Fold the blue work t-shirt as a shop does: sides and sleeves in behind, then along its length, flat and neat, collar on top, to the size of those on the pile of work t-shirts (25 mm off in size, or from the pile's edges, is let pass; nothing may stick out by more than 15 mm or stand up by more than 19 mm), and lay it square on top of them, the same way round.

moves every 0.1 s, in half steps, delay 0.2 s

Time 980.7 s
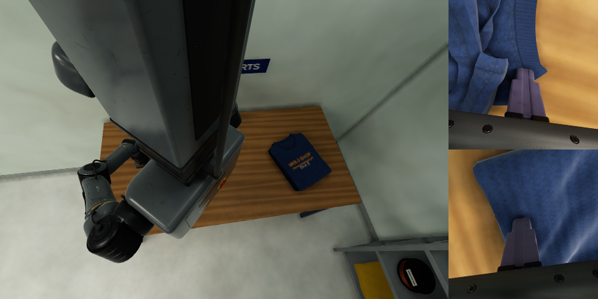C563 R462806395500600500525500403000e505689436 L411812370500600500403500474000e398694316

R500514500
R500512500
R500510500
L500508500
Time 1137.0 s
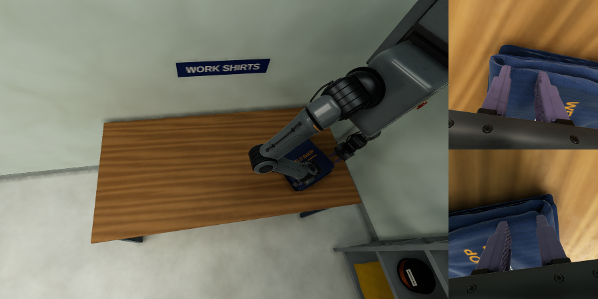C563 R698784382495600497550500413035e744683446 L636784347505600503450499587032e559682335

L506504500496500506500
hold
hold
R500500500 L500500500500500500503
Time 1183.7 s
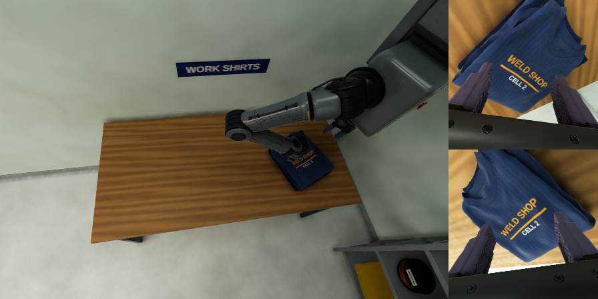C563 R681753409466594493594533488076e763659461 L619753377524593527537465586076e530656353

R502520506503468512500 L493520505513532495500e495490478
R502522506503468514497 L493522503513534495497e496492480
R502522506503468514500 L491522504514534497500e497494482
R502522506503466512500 L492522501512532497500e500498485
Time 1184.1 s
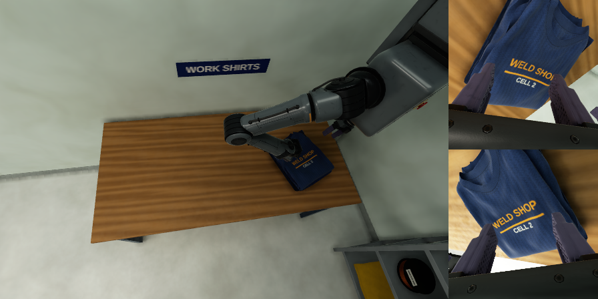C563 R682758410459590486590542512068e763657463 L618758378534590529556456570067e529654349

R504522505503466512500 L493522503512532497500e501498487
R504522505503470514495 L491522504513530495495e501500487
R503522503502478514500 L491522504511522491500e502502484
R502522506495484515496 L490522506512512487496e505506481
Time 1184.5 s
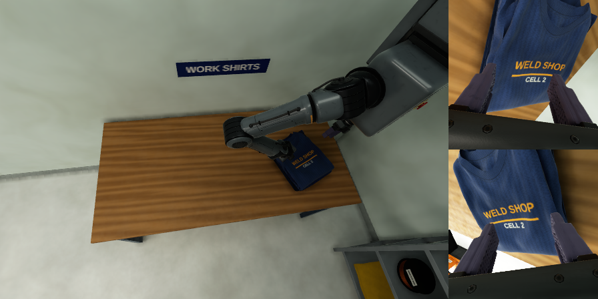C563 R682763411455586477579550535063e761657466 L616763378543586528570449550063e529653346

R502524510492492516500 L490524506511504485500e508508477
R503524512492498516496 L487526505510500483496e512512478
R502524510490500517500 L485526506510500483500e513514479
R501526513490500517497 L483526507510500483497e514518486
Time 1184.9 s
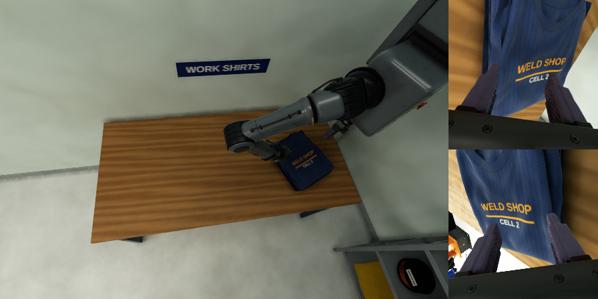C563 R683768413448580470569561540055e760658466 L614768379554579531568438539054e531655341

R503526512492502516500 L486526508508500484500
R505524511492502516497 L486526508508500484497
R502524510492500516500 L488524507508500484500
R501524513492500516500 L488524507509500485500
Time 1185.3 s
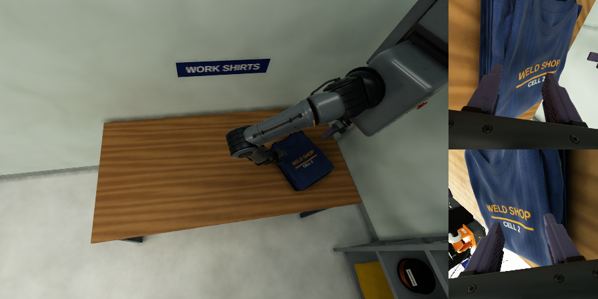C563 R683774415438570464560572535049e758661465 L610774381563568536559427534048e534660340

R500524506491500515500 L490524508509500485500
R502524506493500514497 L493522509509500485497
R500522504493500514500 L497522508507500486507
R499522503492500512500 L499520507506498489500
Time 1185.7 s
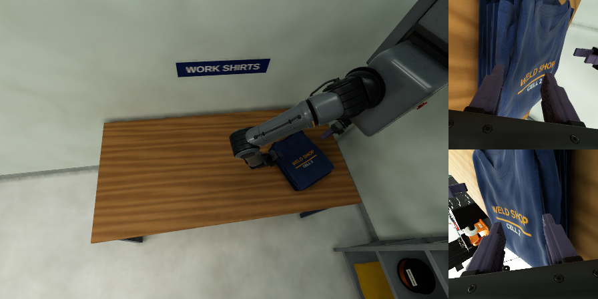C563 R683779417430559460551581530046e755666462 L608779383571558540550418528045e538666342

R499520503494500511500 L500518506506498489500
R497518499494500511500 L504518505507500491500
R494518496495500509500 L510516509505500491500
R492516497495500509500 L515514509503500492500
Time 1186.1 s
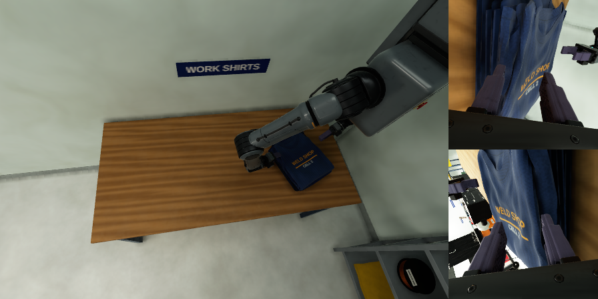C563 R683783418425550457543587525046e751672459 L608784384576549544542413524046e544672343

R492514497497500508500 L516514507504500494500
R493512494498500505500 L513512505503500497500
R496506495499500503500 L505506502501500497500
R499502498
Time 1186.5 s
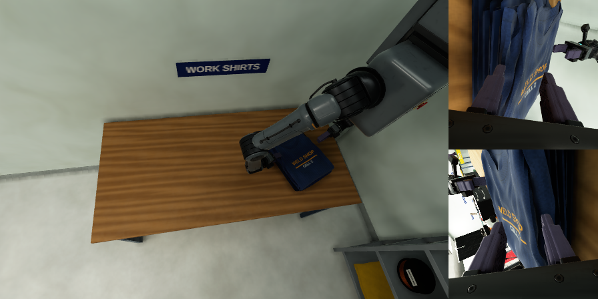C563 R682787417422544455538590522046e747677455 L611787386578543545537410521046e549677345

R501502502500500500500
hold
L500500500
hold
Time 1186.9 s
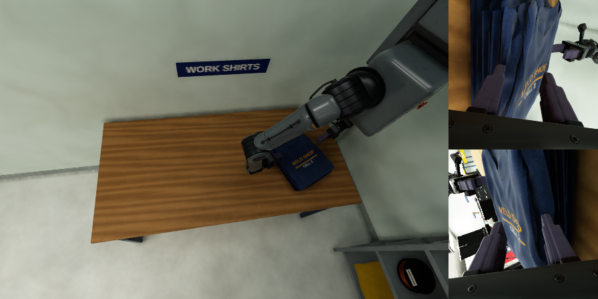C563 R682787417422543455537590521046e747678454 L611787386579542545537409521046e550677345

R497498499 L503500501
R497498497 L503500503
R497500497 L503500503
R495502498 L503500503
R494500496 L506500504
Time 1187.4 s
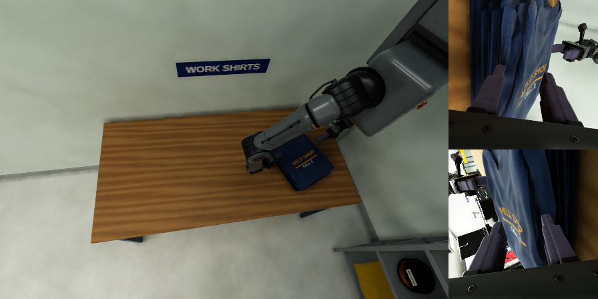C563 R681787416422543455537590522046e747678454 L612787386579542545537409521046e550678345

R494500496 L506502504
R494500496 L506502504
R492500497498500501500 L505502502
R492500497 L505502502
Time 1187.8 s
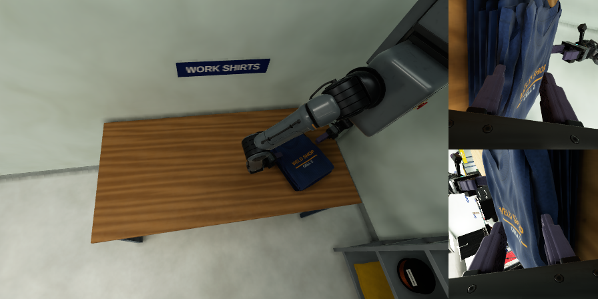C563 R680787416422543455537590522046e746678454 L613787387579542545537409521046e550678345

R494502496 L506502504
R494504496 L506504504
R494506496 L506504504
R492506497 L506504504
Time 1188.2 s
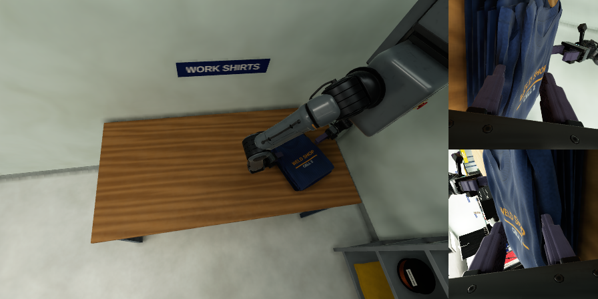C563 R678788415421542455537591521046e745679454 L614788388579542545537409521046e551679346

R491504495 L506504504
R492502497 L506502504
R492500497 L508500503
R492500497 L508500503
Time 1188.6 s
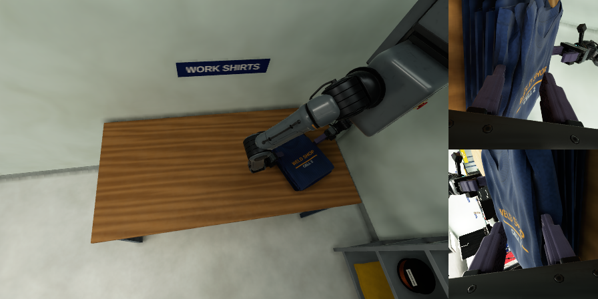C563 R676789414421542455536591521046e744680453 L615789389579542545537409521046e552680346

R491500495 L508500503
R491500495 L508500503
R491500495 L509500505
R491500495 L507500506
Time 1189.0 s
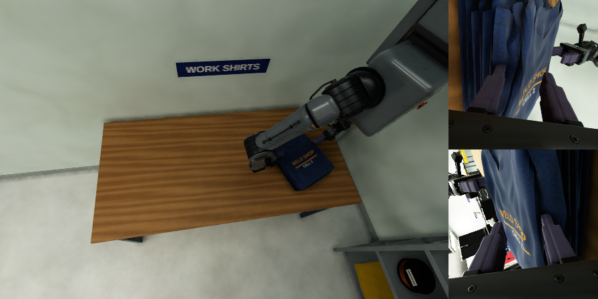C563 R675789413421542455536591521046e743680453 L617789389579542545537409521046e553680347

R491500495 L506500504
R491500495 L505500502
R491500495 L508500503
R491500495 L508500503
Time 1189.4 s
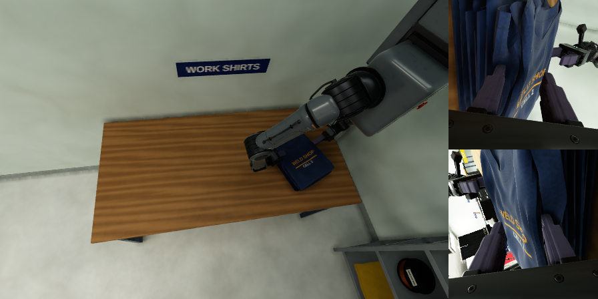C563 R673789412421542455537591521046e743681452 L618789390579542545537409521046e553680347

R492500497 L506500504
R492500497 L503500503
R494500496 L505500502
R494500496 L505500502
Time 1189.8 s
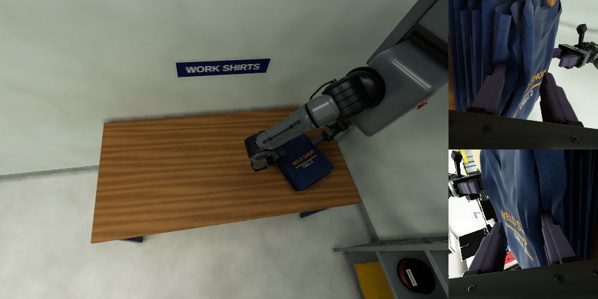C563 R671789411421542455536591521046e742681452 L620789391579542545537409521046e553681348

R494500496 L505500502
R495500498 L503500503
R497500499 L503500503
hold
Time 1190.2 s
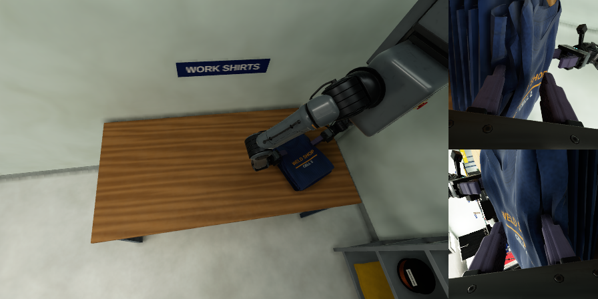C563 R670789410421542455537591521046e742682452 L621789392579542545537409521046e554681348

hold
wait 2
R497502499
L500502500
R499502498
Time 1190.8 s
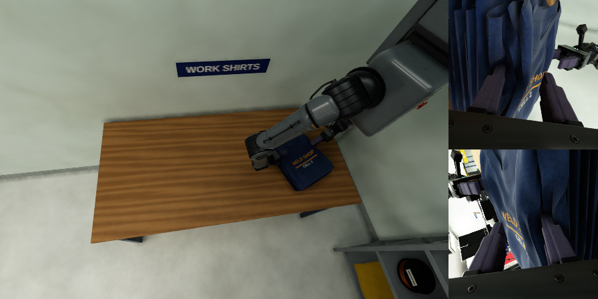C563 R670789410421542455537591521046e741682452 L621789392579542545537409521046e554681348

R499504498 L502502499500498500500
L499504498
R497502499 L499504498
R498502501
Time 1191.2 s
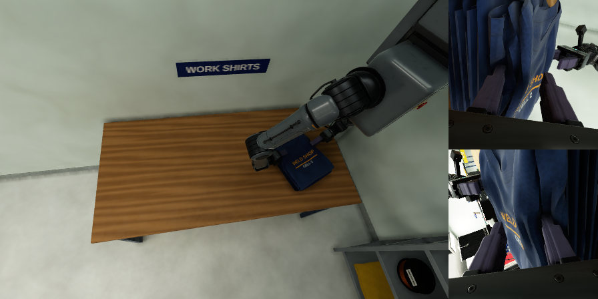C563 R669789410421542455536591521046e741682451 L621789392578542546536409521045e555681348

R499504498 L502502499
hold
R497504499 L500502500
L500504500
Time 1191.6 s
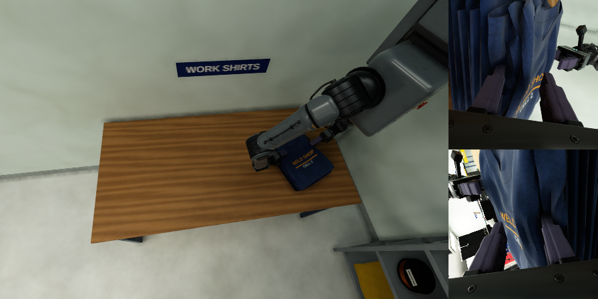C563 R669790410421542455536591521046e741682451 L621790392578542546536409521045e555682348

R497506499 L502504499
L502504499
R500500500 L500500500
hold
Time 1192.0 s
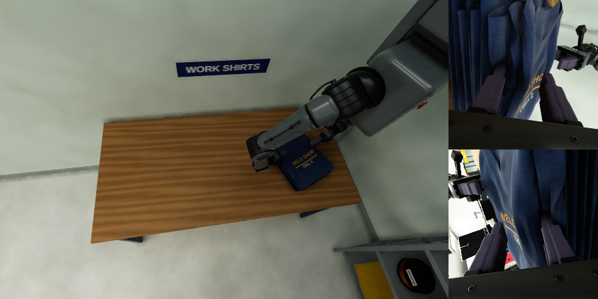C563 R669790410421542455536591521045e740683451 L621790392578542546536409521045e555682348

hold
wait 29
R500498500502500499500 L500498500
R500492500 L499494498
R500490500 L497492497
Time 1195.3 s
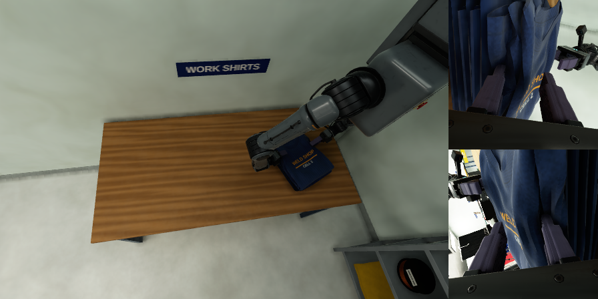C563 R669790410421542455536591521046e741682451 L621790392578542546536409521045e555682348

R503490501 L497492497
R506492504 L494492496
R511494506 L491494495500502500500
R515496509 L486496493
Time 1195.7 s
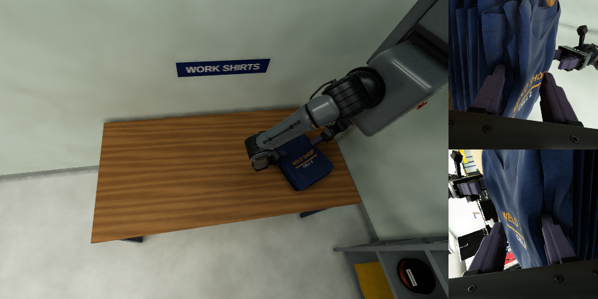C563 R670787410421542455537591521046e743681453 L621788391578542546536409521046e553680347

R518496512 L484496493
R520498511 L484496492
R519498509 L484498492
R519498509 L483498490
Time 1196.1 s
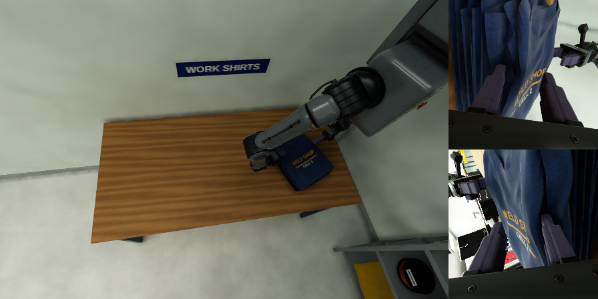C563 R673787412422543455537590522046e745679454 L618787390579542545537409521046e551679346

R517498510 L485498491
R517500510 L486498493
R516500508 L486498493
R516498508 L486498493
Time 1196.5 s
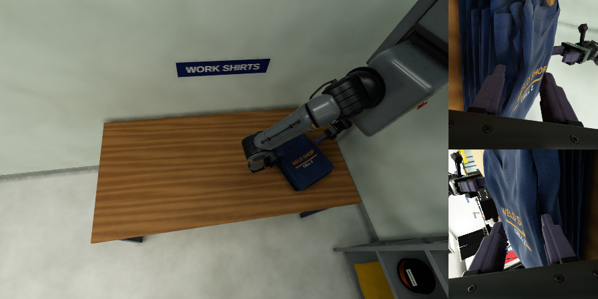C563 R677786414422543455537591521046e747678455 L614787388579542545537409521046e550677345

R515500509 L486498493
R515500509 L487498495
R514500507 L489498494
R511500506 L491500495
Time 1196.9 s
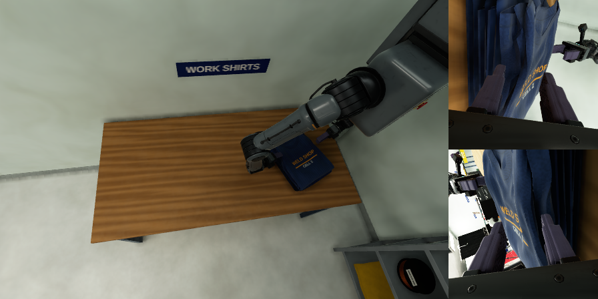C563 R681786416421542455537591521046e748677455 L611786386579542545537409521046e548676344

R509500505 L493500494
hold
L497500499
hold
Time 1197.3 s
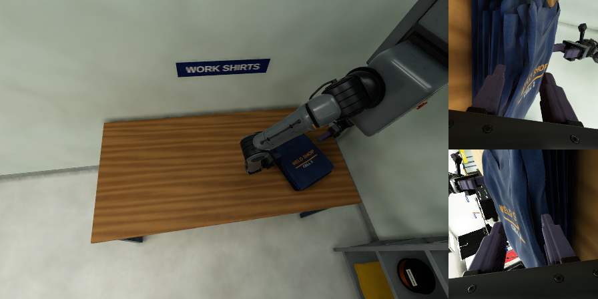C563 R683786418421543455537590521046e749676455 L609786385579542545537409521046e548676343

hold
R506500493 L503500490
R514502486 L507500480
R518502480 L511502469
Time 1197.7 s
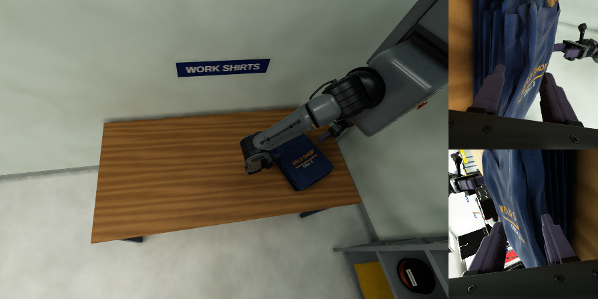C563 R683786417421542455537591521046e749676455 L609786384579542545537409521046e548676343

R518502480500498500500 L513502469
R519502477 L515502468
R521502472 L516502465500498500500
R520502470 L519502462
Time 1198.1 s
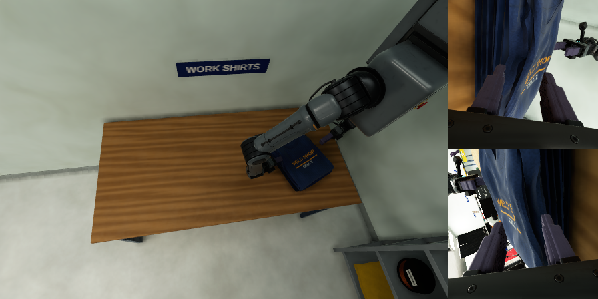C563 R687786413422543454537591522046e750676453 L612786378579542545537409521046e549676340

R518504469 L521502461
R515504468 L522504463
R514504466 L523504462
R515504468 L525504466
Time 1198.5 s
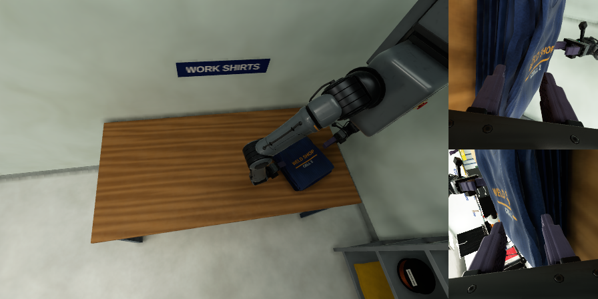C563 R691787406422542454536591522046e751677449 L616787369578542546537409521046e551677336

R513504469 L524504469
R511504469 L524504473
R508504473 L524504473
R505504476 L521504478
